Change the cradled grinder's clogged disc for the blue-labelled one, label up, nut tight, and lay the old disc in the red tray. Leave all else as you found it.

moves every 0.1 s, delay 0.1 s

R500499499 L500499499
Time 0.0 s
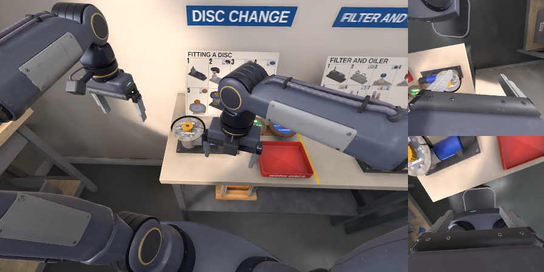C550 R518603316500600500596500472110e576535264 L443589344500600500404500528110e430535267

B499500505
B498501518
R500500498 B497503536
B495504551
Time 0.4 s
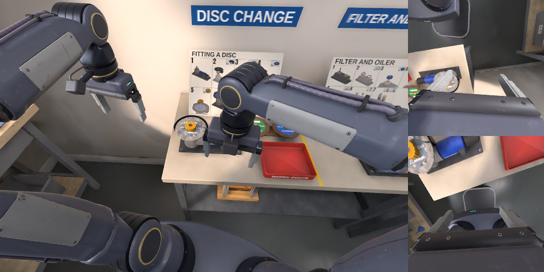C550 R517603316500600500596500473110e576535264 L442589343500600500404500527110e429535267

B494504563
B493504568
L501499498 B493505567
B494504559
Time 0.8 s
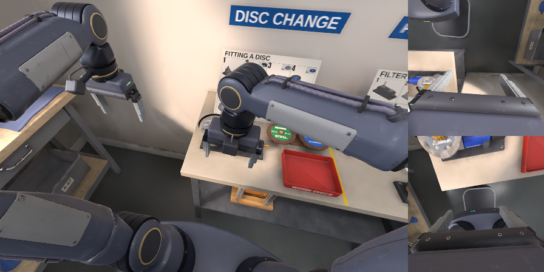C551 R518602310500600500596500472110e576534258 L443587339500600500404500528110e430533262

B496503545
B497502530
hold
hold
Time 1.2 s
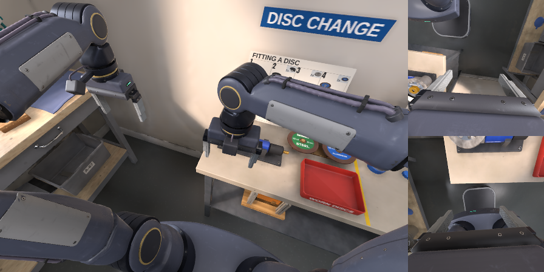C551 R518604313500600500596500472110e576536261 L443589341500600500404500528110e430536264

hold
hold
hold
R504500499501501501460 L505500500500502500460
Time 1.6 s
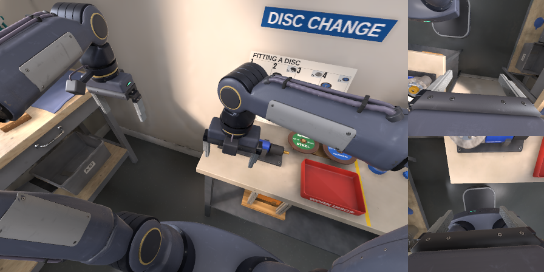C551 R518604313500600500596500472110e576536261 L443589341500600500404500528110e429536264

R509501500502502503460 L511502501500504500460
R518503502503503507460 L520505504500507500460
R526504504505504510460 L529508506500511500500
R535505506506506512460 L539510509500515500464
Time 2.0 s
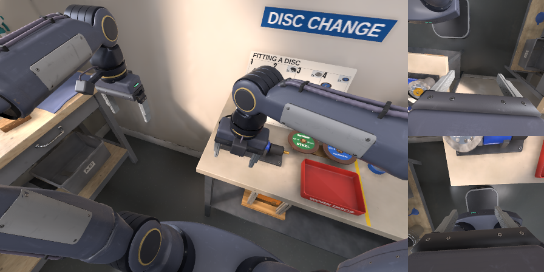C551 R522605313495600502595505470087e579536256 L447590342500600500406500533100e430535266

R541506507507508514460 L546512511501517500500
R542506507508508515472 L547513511501518500500
R542506507508508516500 L548513511500519500500
R542506508508508516500 L548513512500519500500
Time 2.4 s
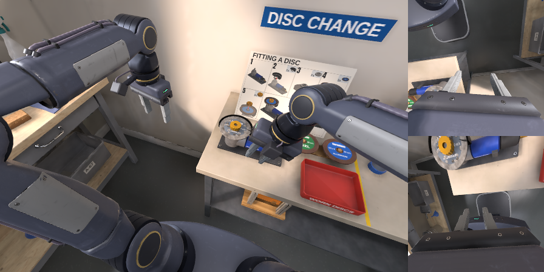C551 R539608317474595515587530461030e585535240 L467596348500600500418500557064e432535276

R543506508508508516500 L549514513500519499500
R542505508508508515500 L548513512501518499500
R543505508508508514500 L549514512501519499500
R538504507508507513500 L549513512501519500500
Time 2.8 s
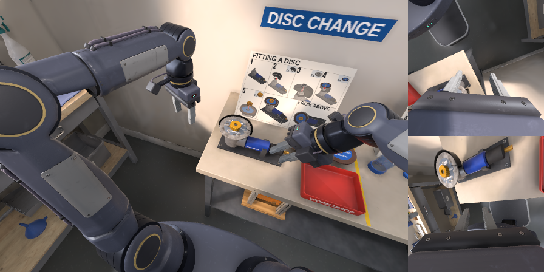C551 R557610321455585530572553456030e584535230 L488602353500600500437500578064e439536290

R530503505506505511500 L547513512500518500500
R521502503504504508500 L549514512500519500500
R513501502502502504500 L547514512500519499500
L548513512500519499500
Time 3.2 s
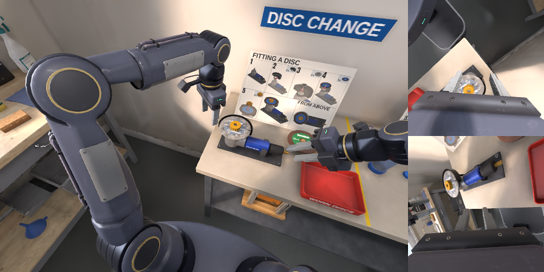C551 R568612323447575539561566456030e584535230 L506607358499600500457500590064e451540303

R501499499501500500500 L545512512501518499500
R499499499 L541512510501516500500
L532509508501512500500
L522506505500508499500
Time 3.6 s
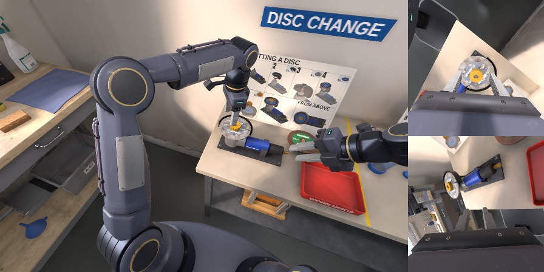C551 R570612323446574540560567456030e584535230 L527614364499600500485500599064e464546315

L512503503500505499500
L505501501
L501500500501501500500
hold
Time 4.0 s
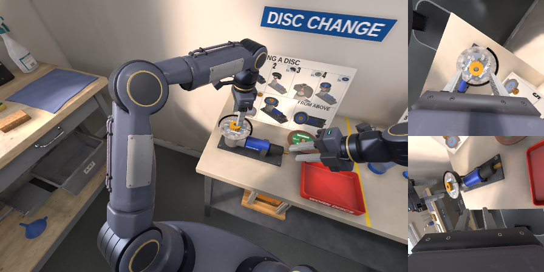C551 R570612323446574540560567456030e584535230 L532615365500600500491500600064e470549318

hold
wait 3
R498499498 L498499499
hold
R498499499
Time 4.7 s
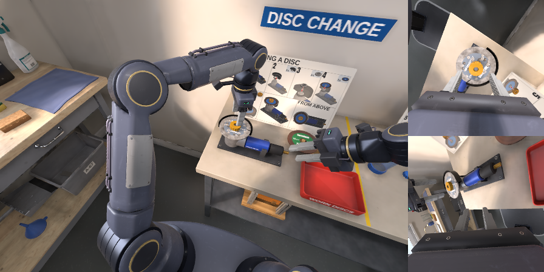C551 R569612323446574540560567456030e584535230 L532615365500600500491500600064e469549318

L499499499
hold
L499499499500503500495
L499501499500514500500
L499504500500528500500
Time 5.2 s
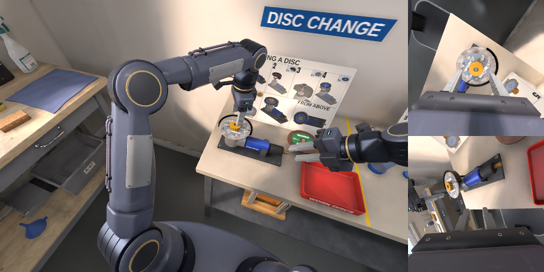C551 R569612323446574540560567456030e584535230 L531615365500600500493500600064e469549318

L499507500500543500500
L499509499500552500500
L499510499500557500500
L499510499500557500500
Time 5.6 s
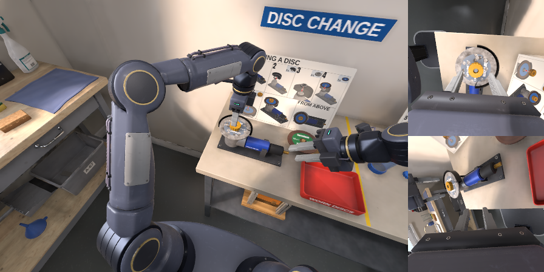C551 R569612323446574540560567456030e584535230 L531618365500600500548500588059e467551321

L500510500500558500500
L500510500500557500500
L499510499500557500500
L499508499500557500500
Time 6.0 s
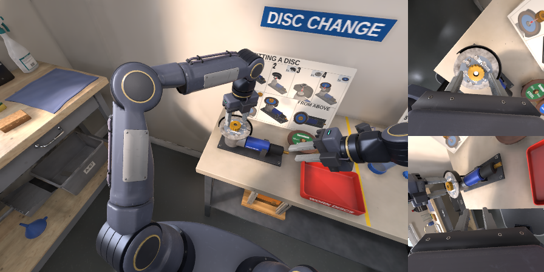C551 R569612323446574540560567456030e584535230 L532622365500600500597500523059e465555325

L499507499500558500500
L499506499500556500500e493513512
L499503499500545500500
L499502499500532500500
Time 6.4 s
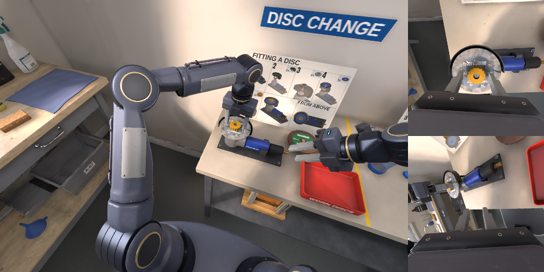C551 R569612323446574540560567456030e584535230 L531626365500600500583500445059e462559329

L500500499500518500500
L500500499500508500500
hold
hold
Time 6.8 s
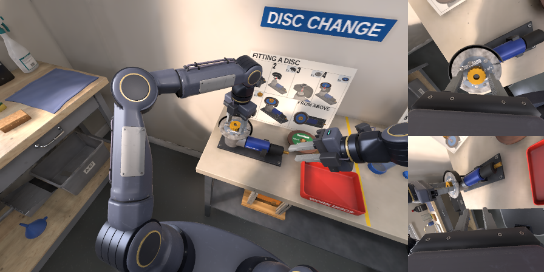C551 R569612323446574540560567456030e584535230 L531626365500600500562501421059e461561331

hold
L499499500500500500495
L499500500500500500473
hold
hold
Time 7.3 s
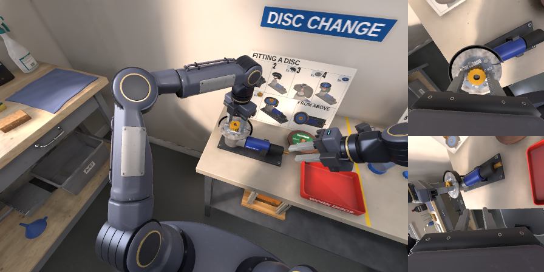C551 R569612323446574540560567456030e584535230 L531627365500600500561500421054e461562331

hold
L498499501500498500500
L499499501500492500500
L499499501501482500500
L498499500501466500500
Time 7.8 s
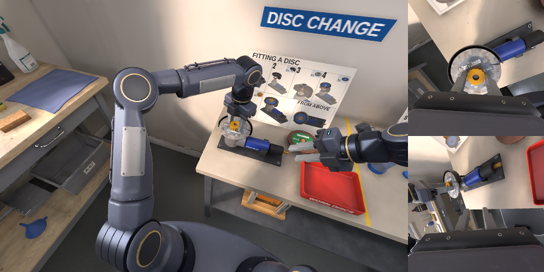C551 R569612323446574540560567456030e584535230 L532627365500600500564500423043e462562331

L498499500501451500500
L498499500500444500500
L498499500500444500500
L498499500500443500500
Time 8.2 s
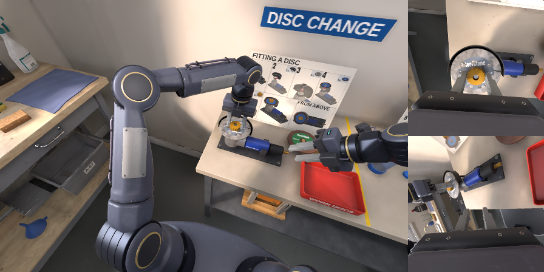C551 R569612323446574540560567456030e584535230 L532627365500600500596500473043e463558328

L498499500500444500500
L498499500501444500500
L498499500501445500500
L498499500500443500500
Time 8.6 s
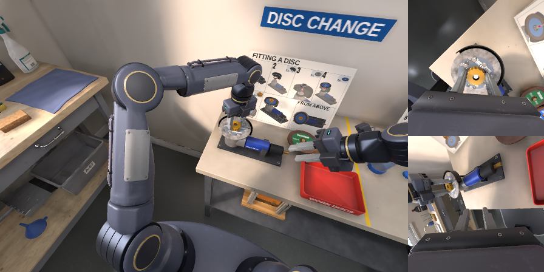C551 R569612323446574540560567456030e584535230 L532627365500600500586500551043e466555325

L498499500500445500500
L498499500500445500500e506496494
L499499500500444500500
L499499500500444500500
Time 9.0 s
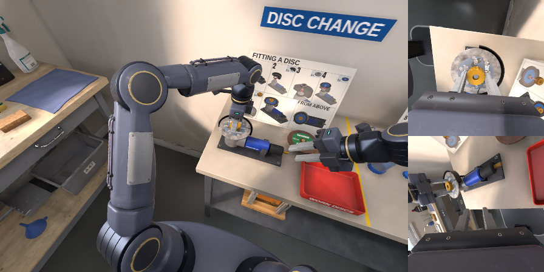C551 R569612323446574540560567456030e584535230 L532626365500600500522500597042e468552321

L499499500500444500500
L498499500500445500500
L498499501500445500500
L498499501500445500500
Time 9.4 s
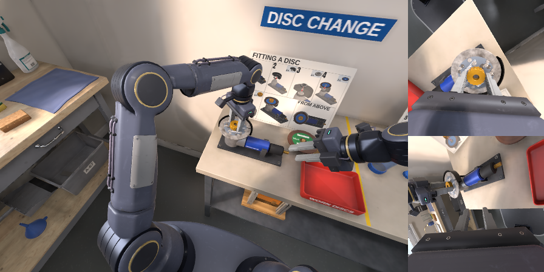C551 R569611323446574540560567456030e584535230 L532626365500600500445500583042e472549318

L498499501500445500500
L498499501500445500500
L498499501500445500500
L498499501500444500500
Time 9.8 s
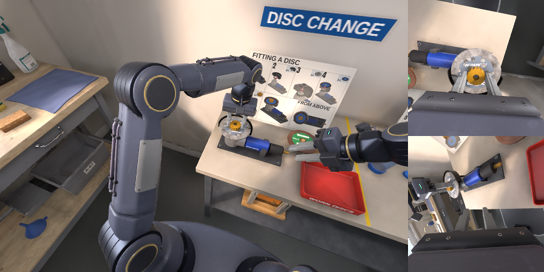C551 R569611323446574540560567456030e584535230 L532626365500600500402500519043e476548314

L498499501500444500500
L498499501501445500500
L498499501501445500500
L498499501500445501500
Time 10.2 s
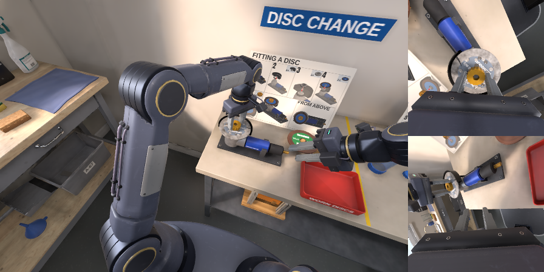C551 R569611323446574540560567456030e584535230 L532626365500600500419500441043e480546310

L498499501500444501500
L498499501501444500500
L498499500500444500500
L498499500500445501500e511500493
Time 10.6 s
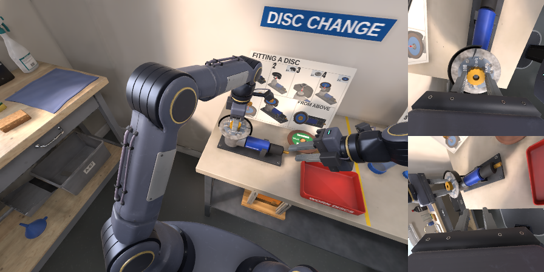C551 R569611323446574540560567456030e584535230 L532626365500600500485500401043e485545306

L498499500500445501500
L498499500500449500500
L498499500500459500511
L498499500500476500500
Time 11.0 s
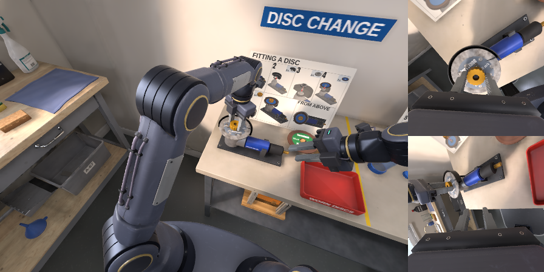C551 R569612323446574540560567456030e584535230 L532626365500600500559500419043e489545303

L498499500500490500500e507501496
hold
L500499499500503500500
L499499499500518500500
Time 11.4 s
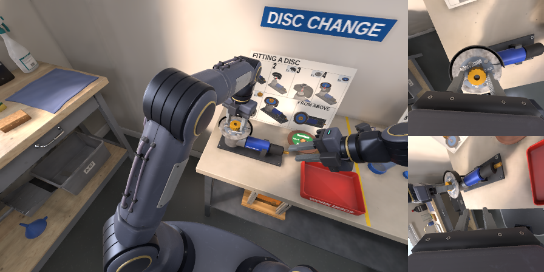C551 R569612323446574540560567456030e584535230 L531626366500600500575500434054e492546301

L499500499500535500500
L499500499500548500500
L499499499500553500500
L499499499500557500500
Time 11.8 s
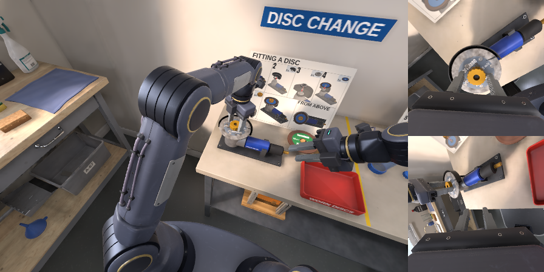C551 R569612323446574540560567456030e584535230 L532626365500600500541500409054e489545303

L499499499500558500500
L499499500500558500500
L499499500500558500500
L499500499500557500500
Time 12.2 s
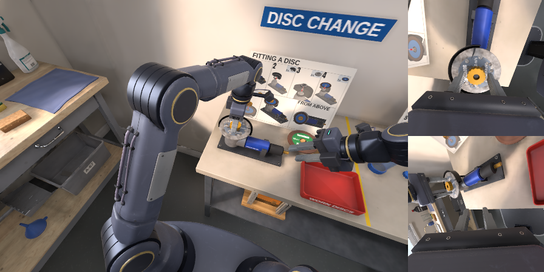C551 R569612323446574540560567456030e584535230 L532626365500600500470500405054e484546307

L499500499500557500500
L499499499500556500500
L499499499500557500500
L499499499500557500500
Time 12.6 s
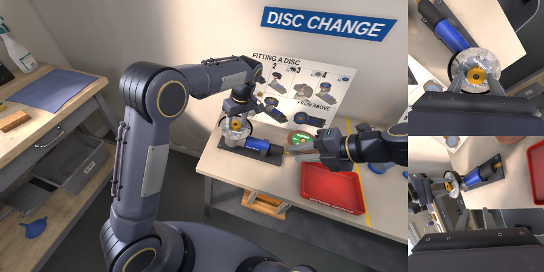C551 R569612323446574540560567456030e584535230 L531626366499600500405500468054e479546311

L499499499499557500500
L499500499499557500500
L499500499500558500500
L499500499500558500500
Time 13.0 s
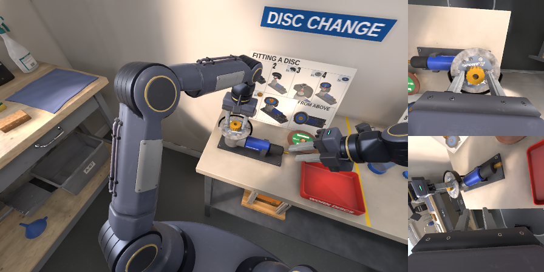C551 R569612323446574540560567456030e584535230 L532626365500600500412500548054e475548315

L499499499500558500500
L499499500500557500500
L499499500500557500500
L500499499500557500500
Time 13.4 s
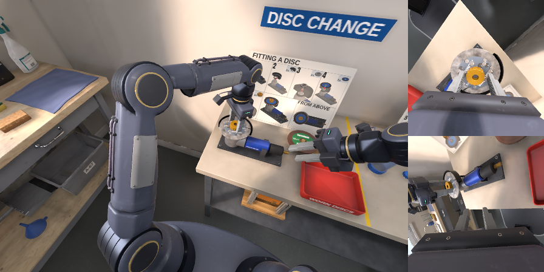C551 R569612323446574540560567456030e584535230 L531626365500600500467500594054e471550318

L500500499500557500500
L499500499500558500500
L499499499500557500500
L499499499500556500500e491509511
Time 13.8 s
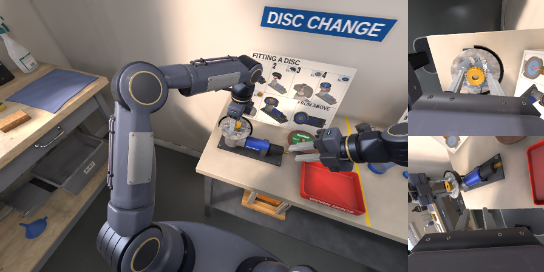C551 R569612323446574540560567456030e584535230 L532626366500600500557500582054e468553322

L499500499500557500500
L499500500500557500500
L499499499500557500500
L500499499500557500500
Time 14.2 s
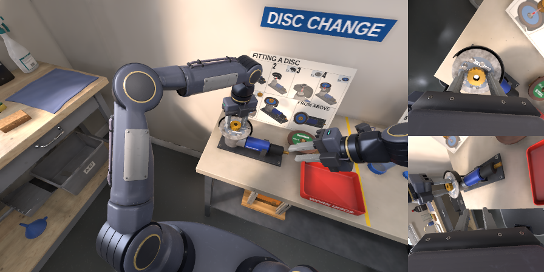C551 R569612323446574540560567456030e584535230 L531626365500600500599500514054e465556326

L499500499500556500500
L499499500500551499500
L499499499500541500478
L500499499500526500500
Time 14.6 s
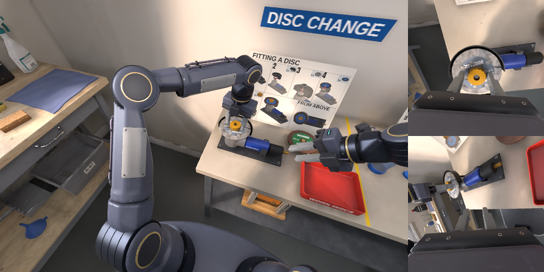C551 R569612323446574540560567456030e584535230 L531626366500600500579500439054e462559329

L500500499500512500500
L499500499500504500500
L499499499
hold
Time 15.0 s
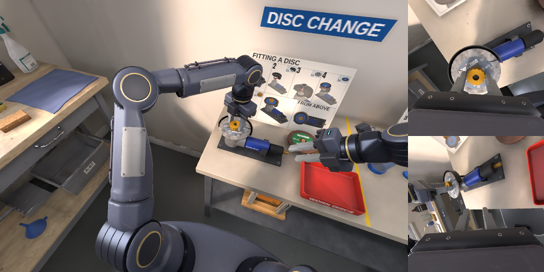C551 R569612323446574540560567456030e584535230 L532626365500600500561500421043e462561330

hold
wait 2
L498499500500482500500
L498499500500464500500
L498499500500450500500
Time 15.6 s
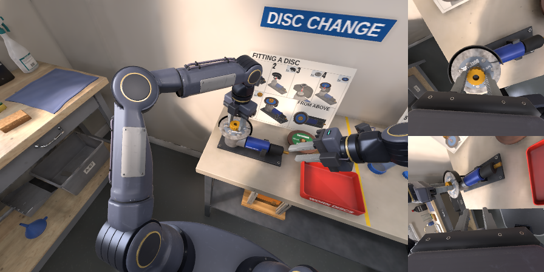C551 R569612323446574540560567456030e584535230 L532626365500600500573500431043e462560330

L498499500500444500500
L498499500500441500500
L498499500500441500500e505494493
L498499500500441500500
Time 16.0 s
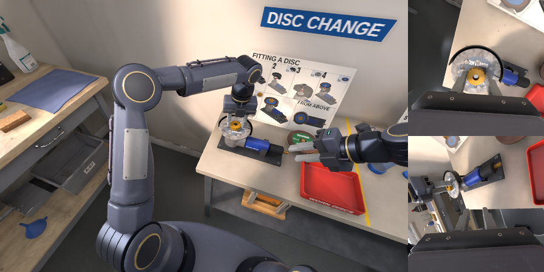C551 R569612323446574540560567456030e584535230 L532626365500600500600500502043e464557327

L498499500500441500500
L498499500500441500500
L498499500500441501500
L499499500500441501500
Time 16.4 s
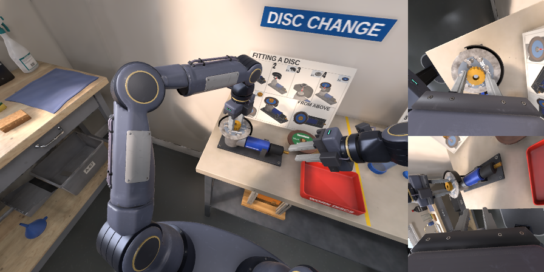C551 R569612323446574540560567456030e584535230 L532626365500600500573500569043e467554323

L499499500500443500500
L499499500500441500500
L499499500500442501500
L499499500500441500500
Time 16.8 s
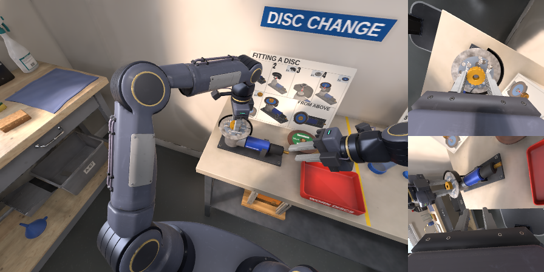C551 R569612323446574540560567456030e584535230 L532626365500600500487500599043e470551319

L499499501500442500500
L499499501500442500500
L499499501500442500500
L499499501501442500500
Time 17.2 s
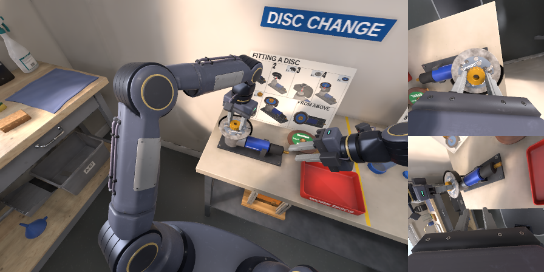C551 R569612323446574540560567456030e584535230 L532626365500600500424500565043e474548316

L499499501501442500500
L498499501501442500500
L498499501501441500500
L498499501501442500500
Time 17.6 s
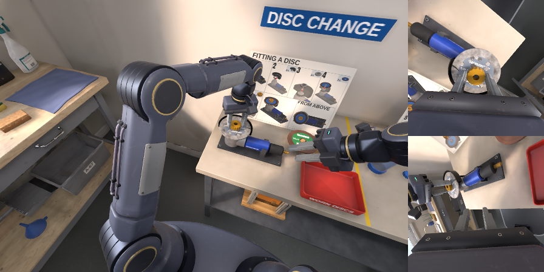C551 R569612323446574540560567456030e584535230 L532626365500600500403500477043e478547312

L498499501501443500500
L498499501501441500500
L498499501500442501500e510499493
L498499501500442501500
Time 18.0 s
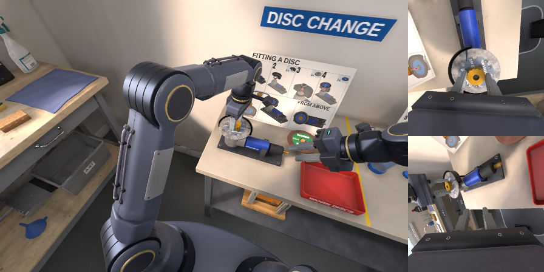C551 R569612323446574540560567456030e584535230 L532626365500600500451500413043e482545308

L498499501500441500500
L498499500500442500500
L498499500500443501500
L498499500500447501500
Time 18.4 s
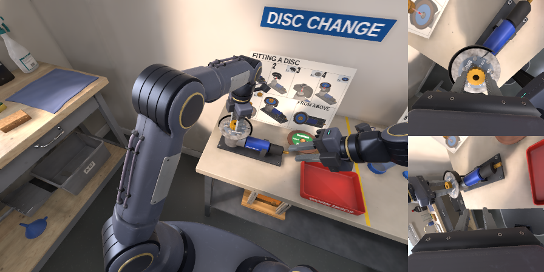C551 R569612323446574540560567456030e584535230 L532626365501600500532500405043e487545304

L498499500500455500511
L498499500500474500500
hold
hold
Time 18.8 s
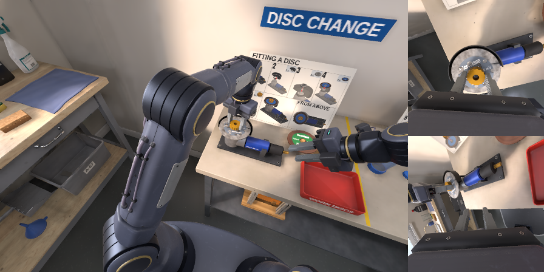C551 R569612323446574540560567456030e584535230 L532626365500600500575500434045e491545301

Le504501498
hold
L500499499501503500500
L499500499500517500500
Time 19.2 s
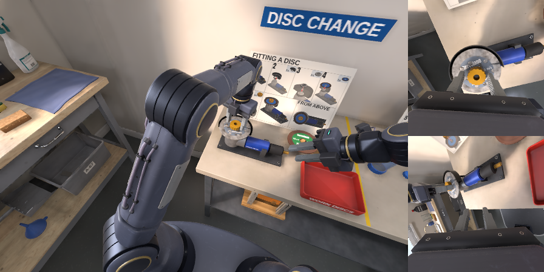C551 R569612323446574540560567456030e584535230 L531625366500600500575500434054e492546301

L499500499500534500500
L498499500500547500500
L499499499500554500500
L499499499500556500500
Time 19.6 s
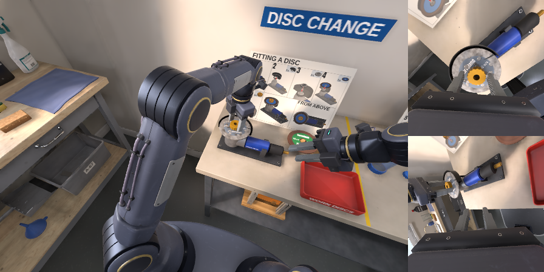C551 R569612323446574540560567456030e584535230 L531626366500600500531500405054e490545303

L499499499500557500500
L499499500500558500500
L499500499500557500500
L499500499500558500500
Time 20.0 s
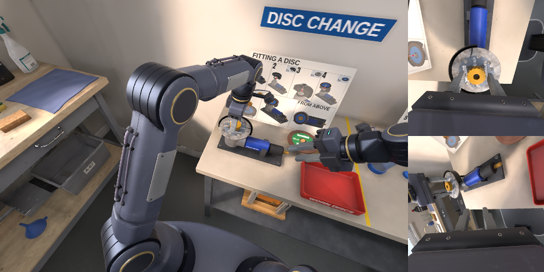C551 R569612323446574540560567456030e584535230 L531626366500600500451500413054e484545306

L499499499500558500500
L499499500500557500500
L499499500500557500500
L499499499500558500500
